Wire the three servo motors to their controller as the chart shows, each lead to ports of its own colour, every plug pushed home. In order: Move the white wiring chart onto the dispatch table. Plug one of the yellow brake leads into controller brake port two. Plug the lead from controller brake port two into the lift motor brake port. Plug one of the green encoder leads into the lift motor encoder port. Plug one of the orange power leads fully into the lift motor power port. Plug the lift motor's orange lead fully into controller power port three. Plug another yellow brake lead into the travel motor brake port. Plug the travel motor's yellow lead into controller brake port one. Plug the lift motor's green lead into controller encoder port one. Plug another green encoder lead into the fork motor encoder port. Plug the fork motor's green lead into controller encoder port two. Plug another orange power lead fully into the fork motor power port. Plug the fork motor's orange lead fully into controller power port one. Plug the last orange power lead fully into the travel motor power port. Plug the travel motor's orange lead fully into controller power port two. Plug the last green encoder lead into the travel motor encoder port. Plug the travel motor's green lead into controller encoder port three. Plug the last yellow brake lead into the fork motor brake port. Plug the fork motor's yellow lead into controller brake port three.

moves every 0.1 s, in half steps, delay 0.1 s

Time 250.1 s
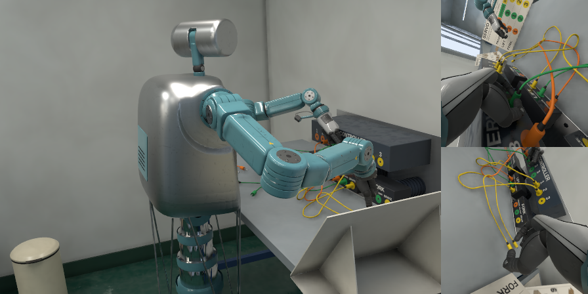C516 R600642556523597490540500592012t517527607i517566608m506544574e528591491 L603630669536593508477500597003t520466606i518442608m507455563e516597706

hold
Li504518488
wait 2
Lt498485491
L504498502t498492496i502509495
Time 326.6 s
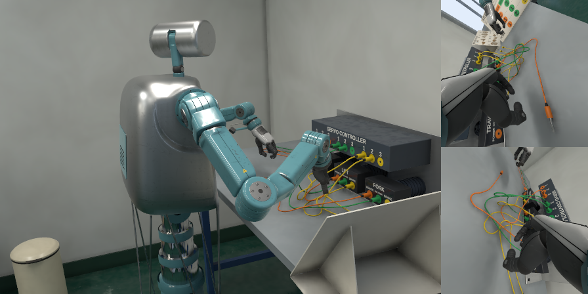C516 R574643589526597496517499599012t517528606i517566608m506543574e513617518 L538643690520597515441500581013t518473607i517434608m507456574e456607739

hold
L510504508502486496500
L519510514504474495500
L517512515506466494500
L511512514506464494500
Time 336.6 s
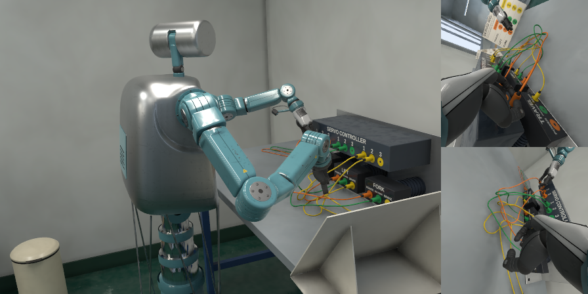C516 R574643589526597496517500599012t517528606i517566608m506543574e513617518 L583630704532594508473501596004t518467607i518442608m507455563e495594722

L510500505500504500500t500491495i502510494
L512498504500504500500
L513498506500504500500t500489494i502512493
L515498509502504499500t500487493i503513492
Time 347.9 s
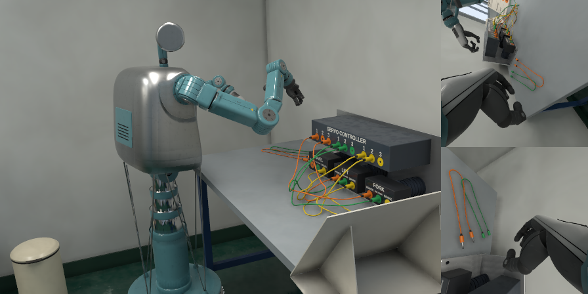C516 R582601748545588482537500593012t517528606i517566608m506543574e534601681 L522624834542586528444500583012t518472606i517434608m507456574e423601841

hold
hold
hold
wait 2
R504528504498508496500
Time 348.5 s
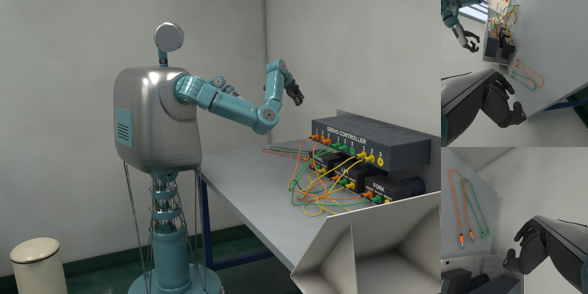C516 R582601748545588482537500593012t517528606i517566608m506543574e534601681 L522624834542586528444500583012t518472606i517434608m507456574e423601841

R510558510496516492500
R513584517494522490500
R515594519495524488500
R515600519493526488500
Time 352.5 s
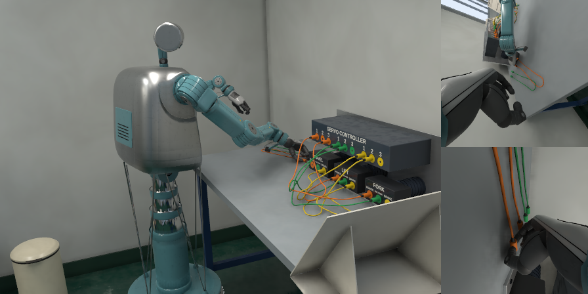C516 R586670753540571441583500556004t518533606i519559608m506544570e514619704 L522624834542586528444500583012t518472606i517434608m507456574e423601841

R502488500m500500497
R502478500
R500472500i501496498m500500497
R500480500
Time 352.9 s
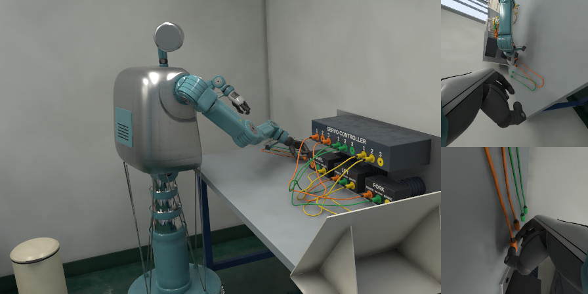C516 R587666753540571442583500556004t518533606i518559608m507544567e515619703 L522624834542586528444500583012t518472606i517434608m507456574e423601841

hold
hold
hold
R498476500502496500500t500505497i501494496m500501500
R498450498502490502500t500508496i502491495m500501499e518496467
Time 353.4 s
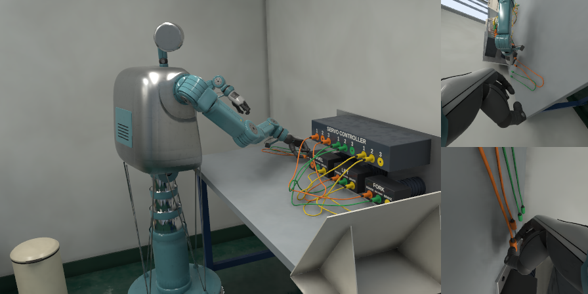C516 R587665753540571441583500556004t518533606i519559608m507544565e515619702 L522624834542586528444500583012t518472606i517434608m507456574e423601841

R500426494504482504500t500509495i502490494
R502410490506474504500t500510495i502489494m500500499
R501400486506472504500m500500499
R501394482504472504500
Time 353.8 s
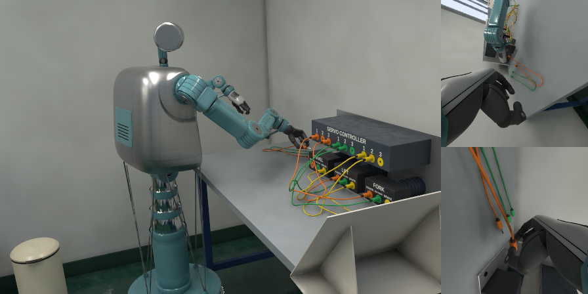C516 R587651752545573449575500566004t518533606i520559608m506545564e520618693 L522624834542586528444501583012t518472606i517434608m507456574e423601840

R501390480504472504500
R499390476502472504500
R495396470502470504500e534462452
R494402466502470504500
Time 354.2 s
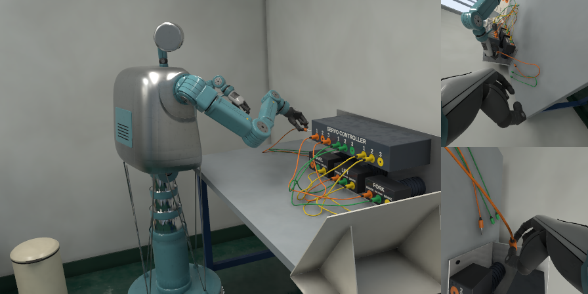C516 R587628748552576461559500580003t518533606i520559608m507545563e526613682 L522624834542586528444501583012t518472606i517434608m507456574e423601840

R490418459502470504500
R488438457502470502500
R484466453500470502500
R480488451500470502500
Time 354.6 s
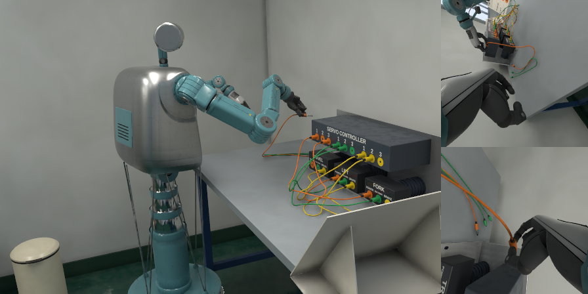C516 R585611741558577475540500592003t518533606i520559608m507545563e531607670 L522624834542586528444501583012t518472606i517434608m507456574e423601841

R476518447500470500500
R473542445500470500500
R471566445500470500500
R470582447500472498500
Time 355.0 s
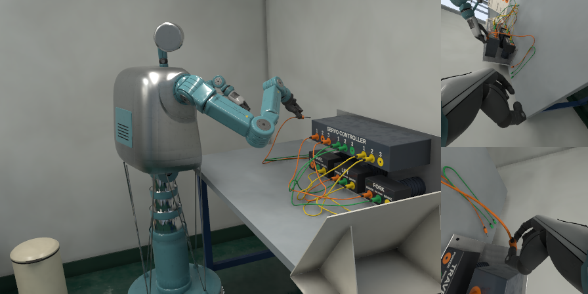C516 R580614730563577488519500598003t518533606i520559608m507545563e526606651 L522624834542586528444501583012t518472606i517434608m507456574e423601841

R470594451500474498500
R472598455500476498500
R476600459500476496500
R478602463500476496500
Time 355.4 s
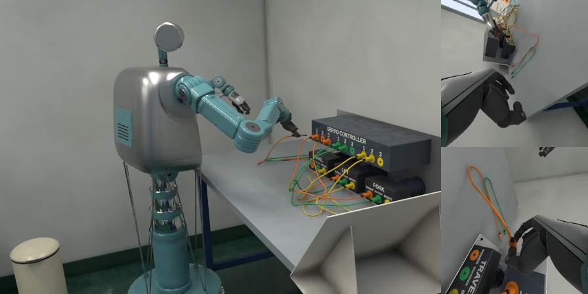C516 R574632720565576501499500600003t518533606i520559608m507545563e515604632 L522624834542586528444501583012t518472606i517434608m507456574e423601841

R478602465500476496500t502509496m500501499
R479598469500476496500
R485584475500476494500
R491566484502476494500
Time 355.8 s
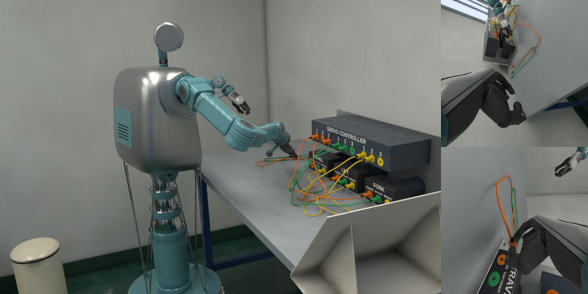C516 R569654713566574513481500598004t518533606i520559608m506545563e509600624 L522624834542586528444500583012t518472606i517434608m507456574e423601841

R502540494502480496500e528472507
R522518499500488496500e527480513
R536506508500494498500e521502519
R541502512
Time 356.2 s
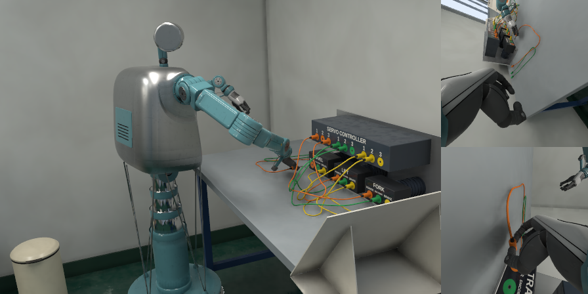C516 R570663712567571522468500595004t519533606i520559608m506546563e514595625 L522624834542586528444500583012t518472606i517434608m507456574e423601840

R526500511
hold
R500500500
hold
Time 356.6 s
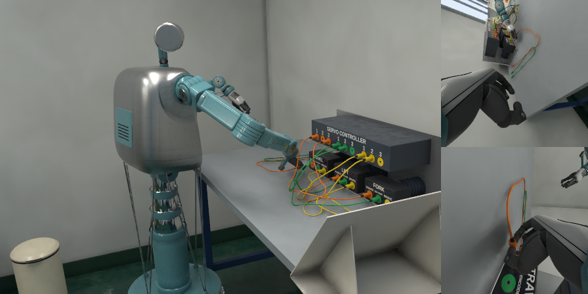C516 R575664713567571523467500595004t519533607i520559608m506546562e516597628 L522624834542586528444500583012t518472606i517434608m507456574e423601841

hold
R512498505500504500500
R524496509500506500500
R528498511
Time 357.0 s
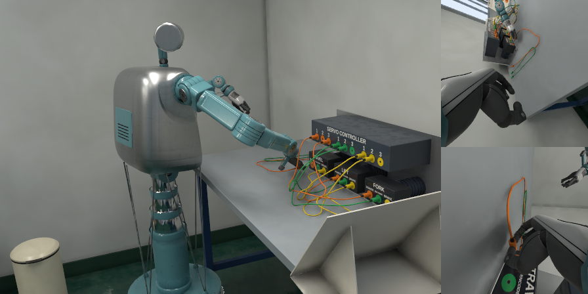C516 R576664714567571522468500595004t519533607i520559608m506546562e516598628 L522624834542586528444500583012t518472606i517434608m507456574e423601841

R524500509
R514500505
hold
hold
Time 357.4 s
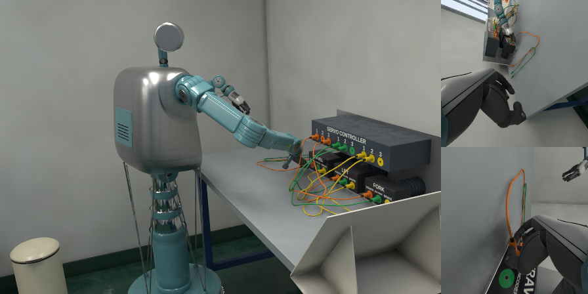C516 R581663715567571521470500595004t519533607i520559608m506546562e517600631 L522624834542586528444500583012t518472606i517434608m507456574e423601841

hold
hold
hold
R500500498
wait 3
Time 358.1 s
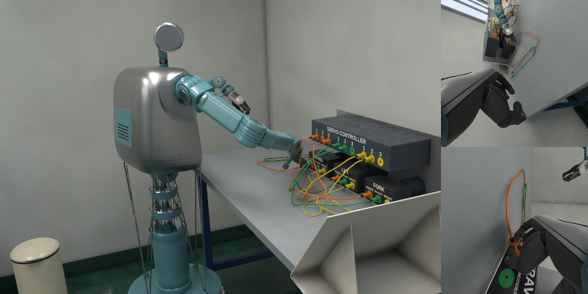C516 R581663715567571521470500595004t518533607i520559608m506546562e517600631 L522624834542586528444500583012t518472606i517434608m507456574e423601841

R506500502500498502500t502514493i501485491
R514500505500496502500t503516491i502483489
R520498505500494500500t503517491i502482489
R522496505500494498500
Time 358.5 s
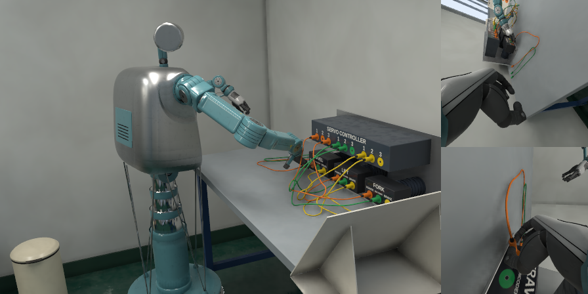C516 R582664716566572522468500595004t519533607i519559608m506546562e517601632 L522624834542586528444500583012t518472606i517434608m507456574e423601841

R522498505i504483490
R518498503
hold
hold
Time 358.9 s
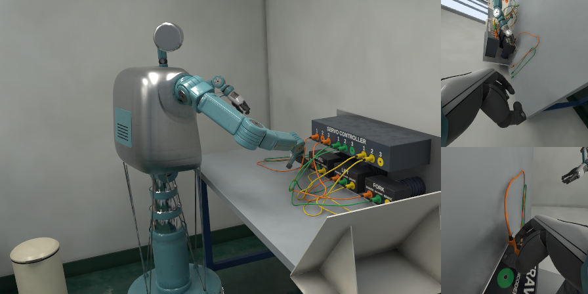C516 R583663716565572524465500594004t522533607i518558608m506546562e517602633 L522624834542586528444500583012t518472606i517434608m507456574e423601841

R516496501
R518494501t498517491
hold
hold
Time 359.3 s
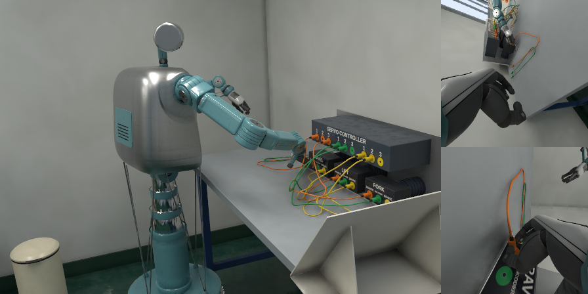C516 R584663717566572524465500594004t522533607i518558608m506546562e518602634 L522624834542586528444500583012t518472606i517434608m507456574e423601841

R508498500
hold
Rt498513493i503487492
R504498500t499505498i501495498
R500500498t500499500i500501500
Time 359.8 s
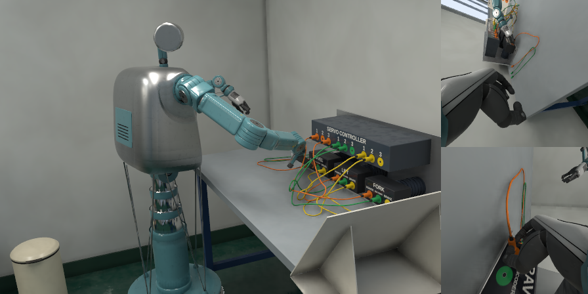C516 R584663717566571524466500594004t522533607i518558608m506546563e518602634 L522624834542586528444500583012t518472606i517434608m507456574e423601841

Rt500498500
R498502498i500502500
R490502496t500497500i499502500
R478504491500502500500t500497500i499503500
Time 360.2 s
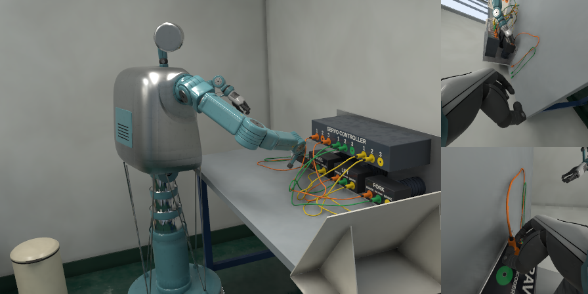C516 R584663716566571524466500594006t522531607i518560608m506546562e518602634 L522624834542586528444500583012t518472606i517434608m507456574e423601841

R472504491502502498500t500499500
R472504491502502498500
R484502493t498501500i500502500m500499505
Rt497501500m500498507
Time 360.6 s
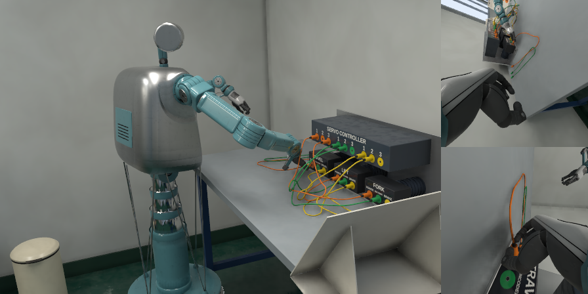C516 R579664714567570523467500594010t522529607i518563608m506546562e516600630 L522624834542586528444500583012t518472606i517434608m507456574e423601841

Rm500498507
Rt498503500i501496500m500499507
Rt499505500i501494500
hold
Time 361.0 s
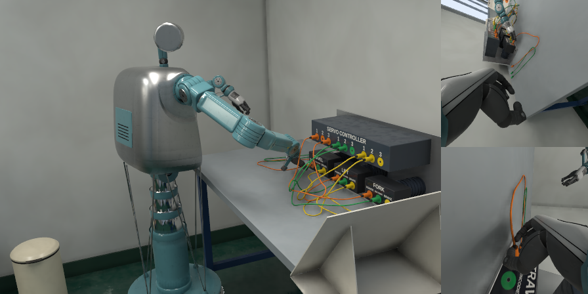C516 R578664714567570523467500595008t519531607i518563608m507543571e516599629 L522624834542586528444500583012t518472606i517434608m507456574e423601841

Ri500494500
Ri500494500
Rt500502499i501494499
Rt499502500i500499499
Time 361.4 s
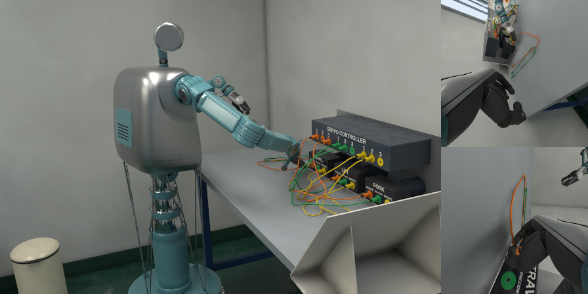C516 R578664714567570523467500595000t518535607i518556609m507543574e516599629 L522624834542586528444500583012t518472606i517434608m507456574e423601841

Rt500503500
Rt500501499i501496498
Rt500503497i501493496m500500498
Rt501505496i502490495m500500497
R506500502t501506497m500500497
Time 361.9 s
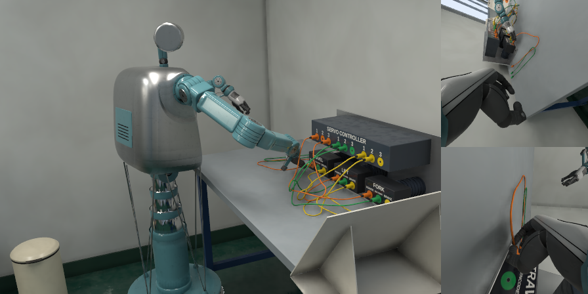C516 R578664714567570523467500594000t518536606i519555608m507543573e516599629 L522624834542586528444500583012t518472606i517434608m507456574e423601841

R510500502m500500497
R514498503m500500497
R518498505m500500497
R520496507m500500497
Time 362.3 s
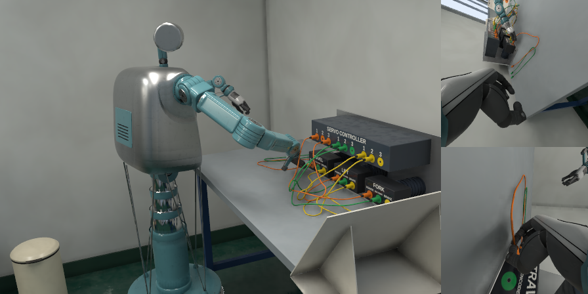C516 R579664714567571523467500594000t518537605i520553607m507543569e516600630 L522624834542586528444500583012t518472606i517434608m507456574e423601841

R524496507
R528496507m500500497
R530494507
hold
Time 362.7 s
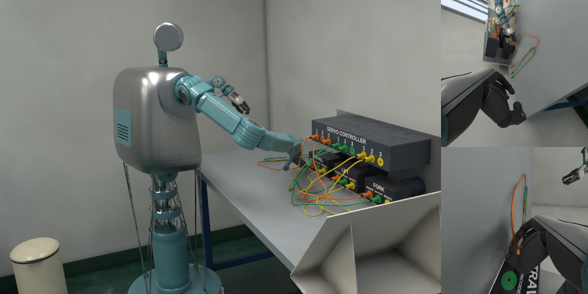C516 R581664715567571524467500594000t519537604i520552607m507543566e516602632 L522624834542586528444500583012t518472606i517434608m507456574e423601841

Rm500501498
R512496503
hold
Rm500501500
R506498500t499502499i499497498m500500502
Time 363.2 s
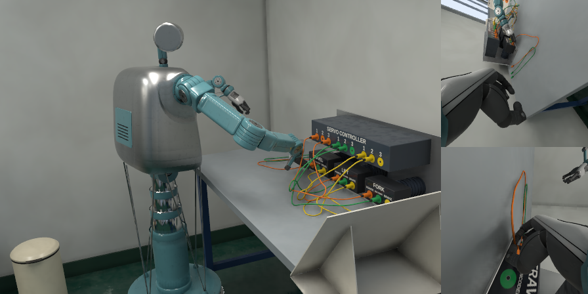C516 R582664716567571523467500594000t519537605i520552607m507544563e517602633 L522624834542586528444500583012t518472606i517434608m507456574e423601841

R502500500t499496502i499506500m500499507
R500500500t499492502i498512501m500499507
Rt499491502i498513501
Rt499492502m500500506
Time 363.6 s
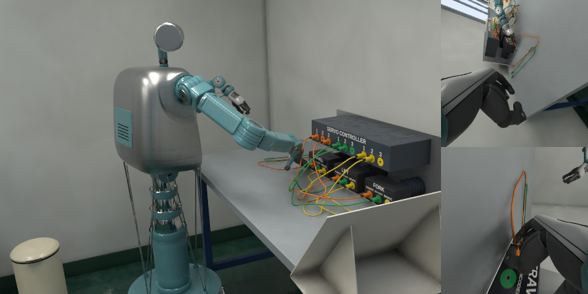C516 R582664716567570523467500595006t518532606i518561607m507543570e516602632 L522624834542586528444500583012t518472606i517434608m507456574e423601841

R496500500t500497500e504490498
R480490493i500501500e503474484
R463478486t500501500i500499500e497458468
R447478482t500501500e492454462
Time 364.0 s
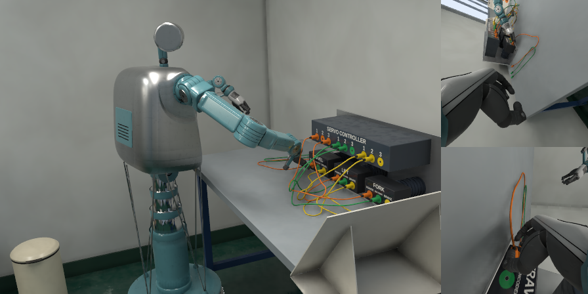C516 R579663715567570523467500595013t518527606i517567608m507543575e517599631 L522624834542586528444500583012t518472606i517434608m507456574e423601841

R439482479e486456463
R437476479
R441462481
R462436488
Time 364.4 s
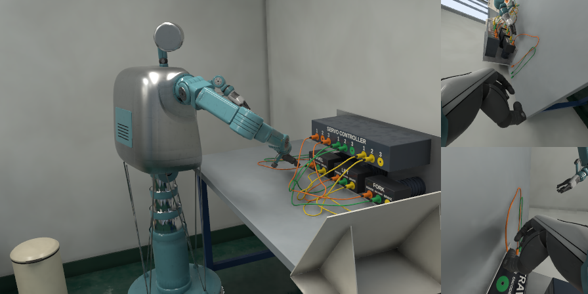C516 R567658710567570523467500594012t518528607i517566608m507543575e514590623 L522624834542586528444500583012t518472606i517434608m507456574e423601840

R490412496
R512400503
R524400507
R532402509
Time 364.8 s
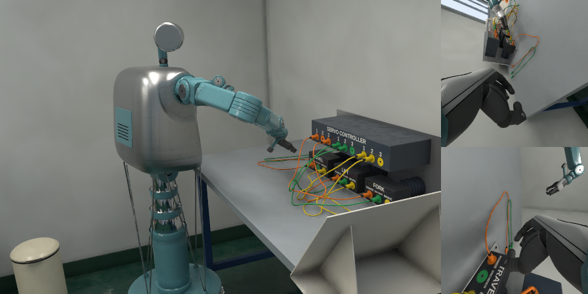C516 R565639710567570523467500594012t518528607i517566608m507543575e514576618 L522624834542586528444500583012t518472606i517434608m507456574e423601840

R534406510
R536408512
R536414512
R530430509
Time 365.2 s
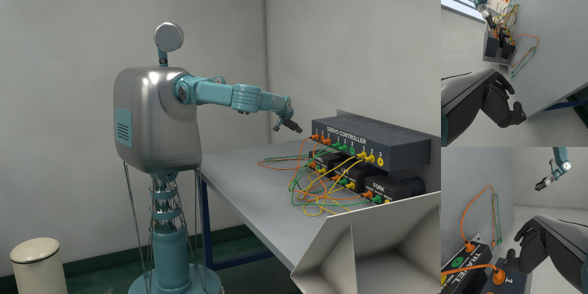C516 R573619712567570523467500594012t518528607i517566608m507543575e515568618 L522624834542586528444500583012t518472606i517434608m507456574e423601840

R522450505
R512474503
hold
hold
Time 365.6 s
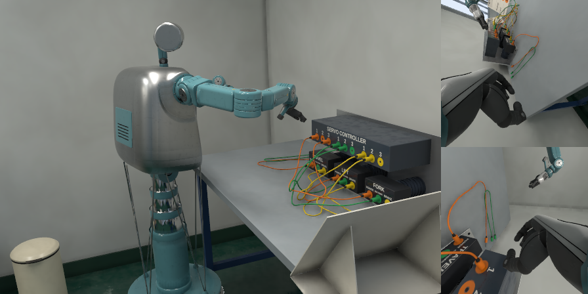C516 R576611713567570524467500594012t517528607i517566608m507543575e516572619 L522624834542586528444500583012t518472606i517434608m507456574e423601840

R500500500
B500499501
B497496510
B492491527
B488486544
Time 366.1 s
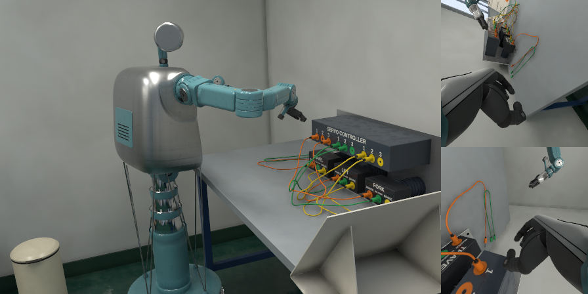C516 R577611715567570525465500594012t517528607i517566608m507543575e517572620 L520624835541586529442500581012t518472606i517434608m507456574e422601840

B485482556
B483480560
B484481558
B487484548
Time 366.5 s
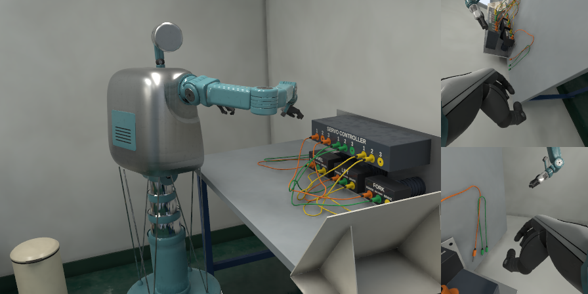C516 R574611730562570536450500587012t517528607i517566608m507543575e530572626 L498624839536586535429500571012t518472606i517434608m507456574e402601829

B491489533
B496495515
hold
hold
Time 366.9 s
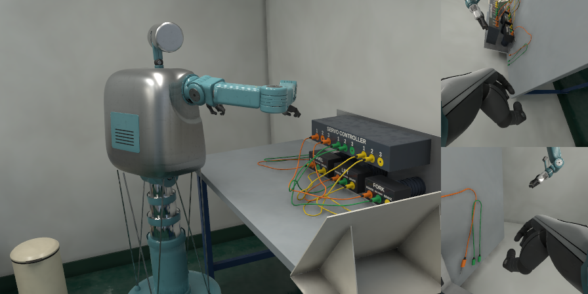C516 R572611738558570541443500582012t517528607i517566608m507543575e539572632 L487624840533586538424501564012t518472606i517434608m507456574e390601820

hold
hold
hold
hold
R518508523497510503500
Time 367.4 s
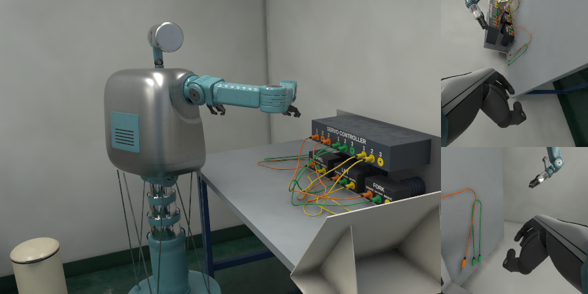C516 R572611738558570541443500582012t517528607i517566608m507543575e539572632 L487624840533586538424500565012t518472606i517434608m507456574e390601820

R536516545495522509500
R550526559494530513500
R558532559494532513500
R565540553494534513500
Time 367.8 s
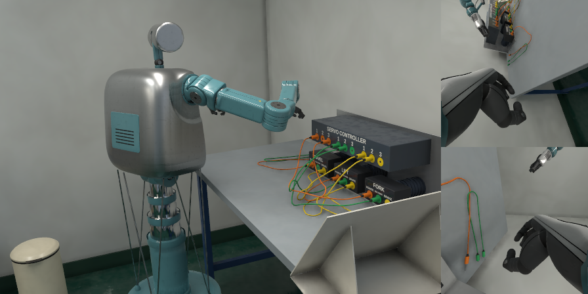C516 R580615746559576529456499590012t518528607i517566608m507543575e541589643 L488624840533586538424500565012t518472606i517434608m507456574e390601820

R570548544494534511500
R572556536496534511500
R572564530499534510500
R568572524499534508500
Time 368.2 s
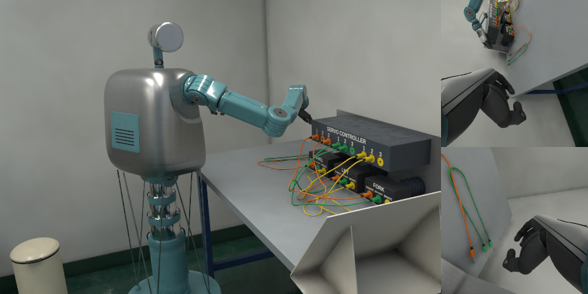C516 R595625755556582512479500598012t518528607i517566608m507543575e543599662 L487624840533586538424500565012t518472606i517434608m507456574e390601820

R563576519499534508500
R556582514499534508500
R547586511500534506500
R532590506501532504500
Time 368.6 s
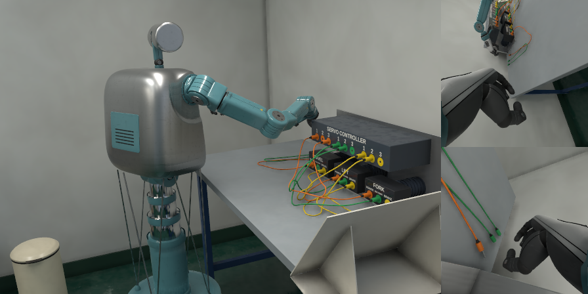C516 R607642758552586498503500600012t518528607i517566608m507543575e542604676 L487624840533586538424500565012t518472606i517434608m507456574e390601820

R516588503501528504500
R506576500499516502500
R503558499
R500534500
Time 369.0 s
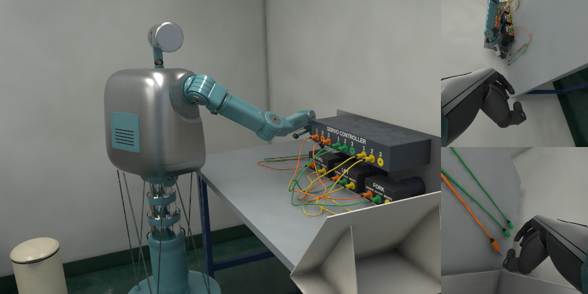C516 R610659758548587490519500598012t518528607i517566608m507543575e538608684 L487624840533586538424500565012t518472606i517434608m507456574e390601820

R500512500
hold
hold
hold
R500514500500502500500
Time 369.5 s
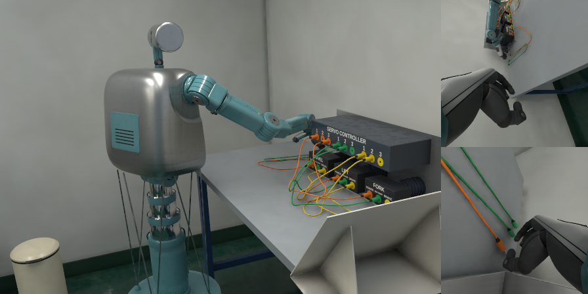C516 R610661758549587490519500598012t518528607i517566608m507543575e538609686 L487624840533586538424500565012t518472606i517434608m507456574e390601820

R501528498
R500532500
R501528498
R500526500
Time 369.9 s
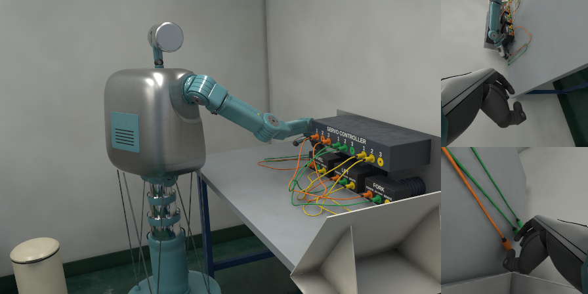C516 R610667758549587490520500598012t518528607i517566608m507543575e537610687 L487624840533586538424500565012t518472606i517434608m507456574e390601820

R500524500
R500514500
hold
hold
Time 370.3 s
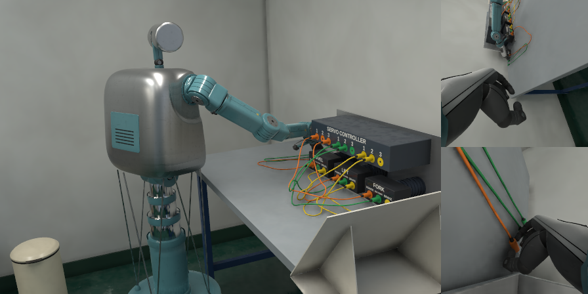C516 R610671758549587490520500598012t518528607i517566608m507543575e536611689 L487624840533586538424500565012t518472606i517434608m507456574e390601820

Rt500502500i500497500
Rt500504500i501495500
Rt500504500i501495500
Rt500503500i501495500
Rt500502500i500495500
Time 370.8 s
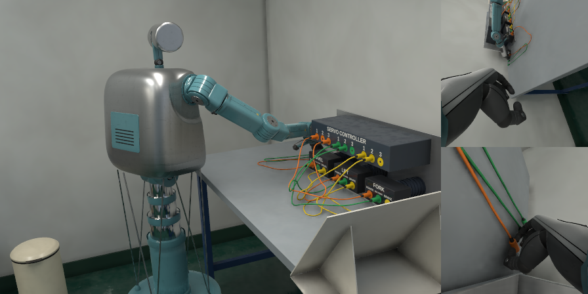C516 R610671758549587490520500598006t518531607i518561608m507543575e536611689 L487624840533586538424500565012t518472606i517434608m507456574e390601820

Rt500500499i500499500
Ri500499499m500500499
Rt500502498i500498498m500500497
hold
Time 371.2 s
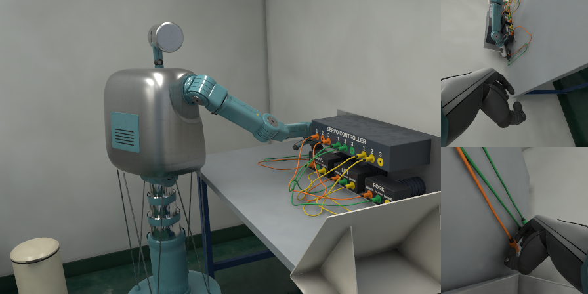C516 R610671758549587490520500598005t517531606i518559608m507543574e536611689 L487624840533586538424500565012t518472606i517434608m507456574e390601820

Rt501503499i501496499m500500497
Rm500500497
R500494500m500500497
R500488500t500502499m500500497
